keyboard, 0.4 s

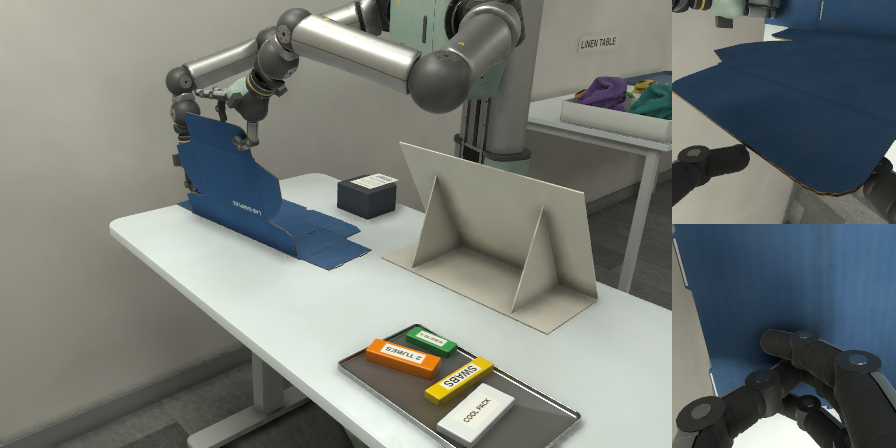R -364 590 1588, 11 99 -9, 73 -14 -67, 0, tips 0 1 141, 23 -5 143, 0 11 148, -23 -4 143. L -224 329 1295, -51 72 47, 53 69 -48, 40, tips 0 30 129, 23 -99 132, 0 -28 130, -23 -101 131. Base. Camera 1361, 1 38 92, 100 -2 0

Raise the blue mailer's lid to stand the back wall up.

R> index 0 -1 0 L> d36 r10 w41 e1
